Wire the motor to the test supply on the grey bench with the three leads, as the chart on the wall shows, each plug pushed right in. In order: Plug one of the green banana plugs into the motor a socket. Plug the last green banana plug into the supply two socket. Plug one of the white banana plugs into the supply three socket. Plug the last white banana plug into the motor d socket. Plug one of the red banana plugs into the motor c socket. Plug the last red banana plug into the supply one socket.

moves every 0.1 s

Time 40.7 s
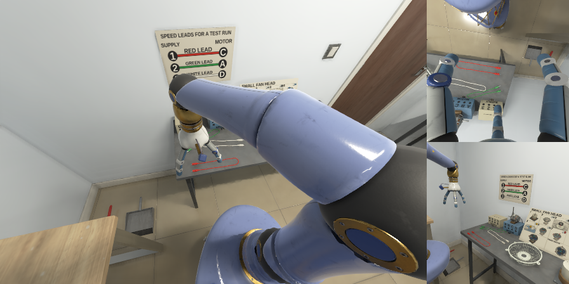C550 R479605322501600499402501518142t500418647i571541647m429541647e531530259

hold
B501501505
B504505517
B508509533
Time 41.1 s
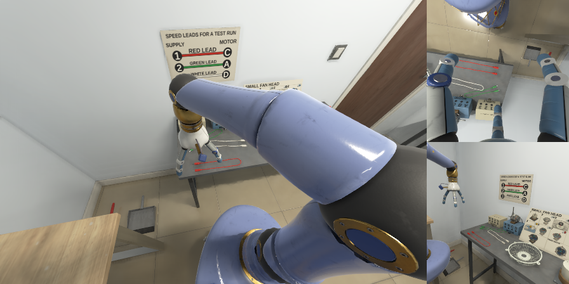C550 R479605322501600499402501518142t500418647i571541647m429541647e531530259

B512512547
B514515558
B516518565
B516518566
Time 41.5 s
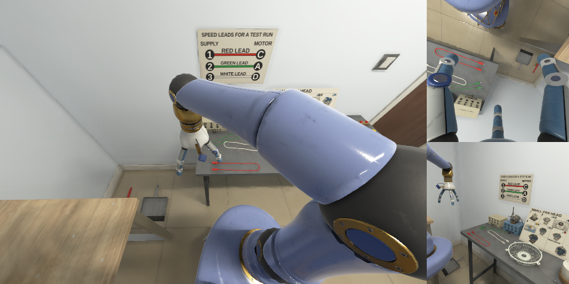C550 R479605322501600499402501518142t500418647i571541647m429541647e532530258

B515517562
B513514553
B510511541
B507507527
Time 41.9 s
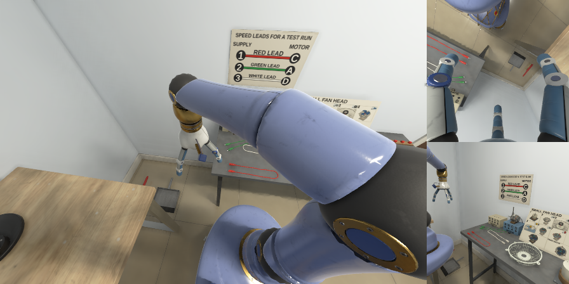C550 R479606322501600499402501518142t500418647i571541647m429541647e531530259

hold
hold
hold
hold
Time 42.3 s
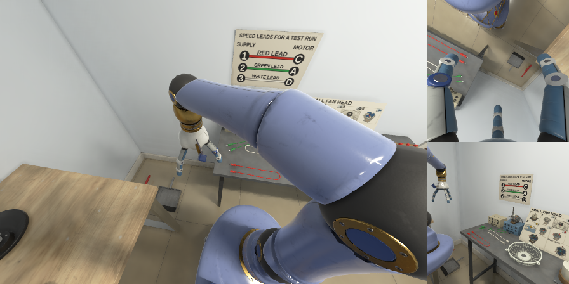C550 R479606322501600499402501518142t500418647i571541647m429541647e531530259

hold
hold
hold
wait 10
R500503500e500504500
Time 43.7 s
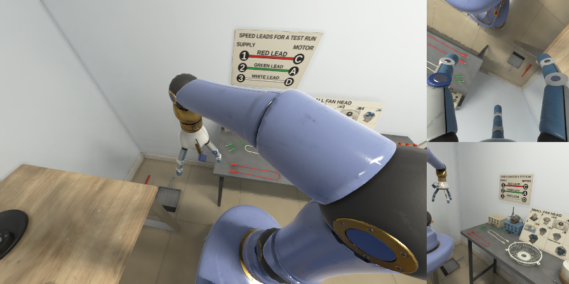C550 R479606322501600499402501518142t500418647i571541647m429541647e531530259

R500509500e500509500
R500515500e500515500
R500520500e500519500
R500524500e500521501
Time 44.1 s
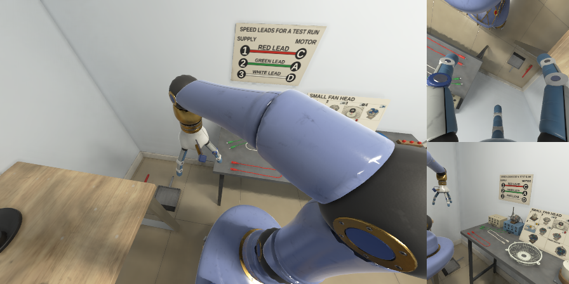C550 R479606322501600499402501518142t500418647i571541647m429541647e531529259

R500524500e500521501
R500522500e500521500
R501522500e500521500
R501521500e500520500
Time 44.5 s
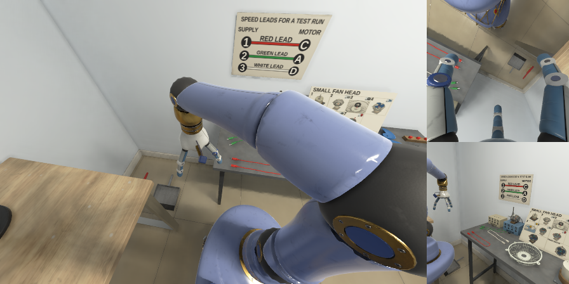C550 R479607322501600499402501518142t500418647i571541647m429541647e531529259

R500519500e500520500
R500518500e500520500
R500520500e500520500
R500520500e500520500
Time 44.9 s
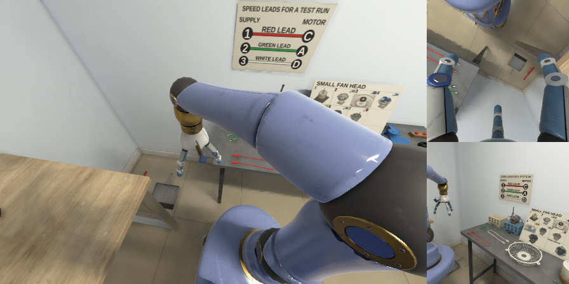C550 R479607322501600499402501518142t500418647i571541647m429541647e531529259

R500519500e500520500
R500519500e500520500
R500519500e500520500
R500519500e500520500
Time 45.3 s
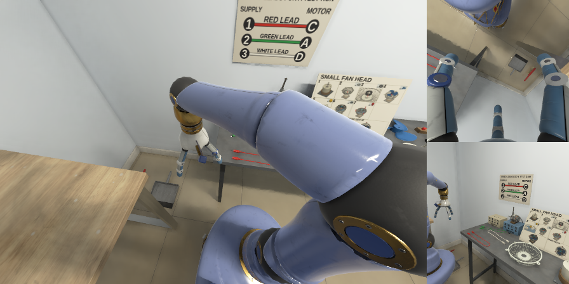C550 R479607322501600499402501518142t500418647i571541647m429541647e531529259

R500519500e500520500
R500518500e500520499
R500514500e500520498
R500509500e500514499
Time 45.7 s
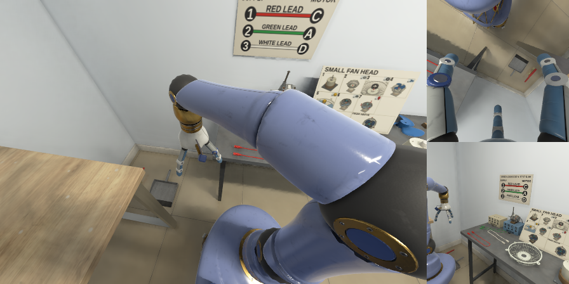C550 R479606322501600499402501518142t500418647i571541647m429541647e531529259

hold
hold
R508502510498502501500t500501500i499500500m501500500
R516504522496505503500t500507500i494497500m506497500
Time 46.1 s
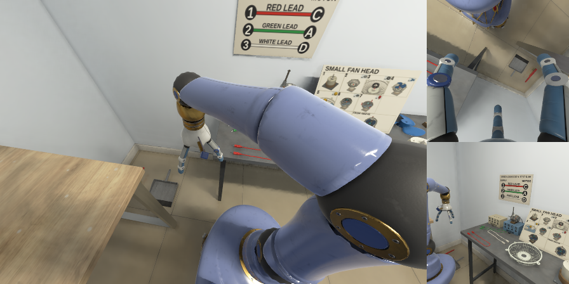C550 R481606325499600497402500520142t500419647i570541647m430541647e531530261

R523506533494507506500t500512500i490494500m510494500
R528506540493508507500t500511500i490494500m509494500
R532507546493510508500t500509499i491495499m509495499
R534508547493510508500t500506500i491495500m509495500
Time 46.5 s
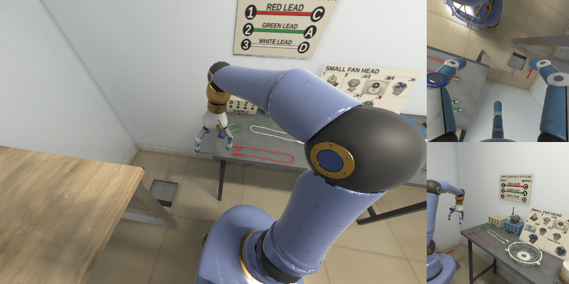C550 R493609343487598487406492534117t500433647i557533647m442533647e536532275

R536509548493510508500t500505500i491494500m510495500
R536510549494511509500t500505500i490494500m510494500
R536509548495511509500t500507500i490494500m510494500
R535508546495510509500t500508500i490494500m510494500e526527542
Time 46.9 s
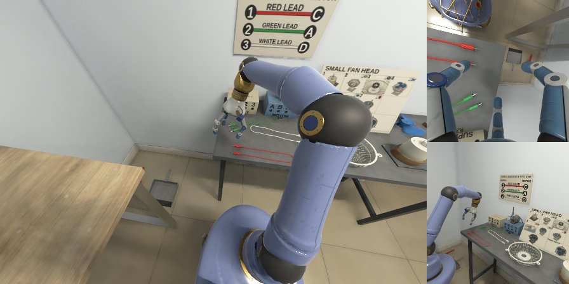C550 R509612365471594480414484549095t500440647i546526647m454527647e545541295

R533509547495510510500t500508500i490494499m510494499
R532510548495511510500t500508500i490494495m510494495
R534510548496511510500t500508500i489494491m510494491
R535510545497510510500t500509500i489494487m511494487
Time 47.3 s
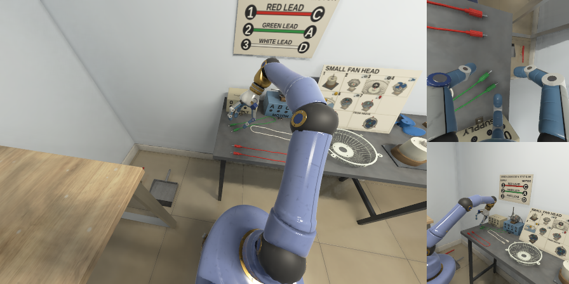C550 R524616386454586479427476564067t500450647i532518640m467519640e555558314

R526508533498507508500t500511496i490495490m510494490
R513505520499504505500t500512491i491495494m509495494
R508503515499503503500t500512488i491495498m509495498
R508504515499503503500t500512490i496497500m505497500
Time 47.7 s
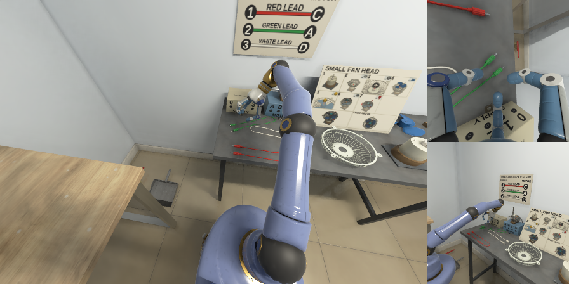C550 R531618395446582480433473569040t500466637i521512632m478512632e558575325

R508503516500503503500t500509494i496498500m504498500
R507505512500503503500t500507497i496498500m504498500e488546521
R502514506499502502500t500505499e499519507
R498516502t500505500
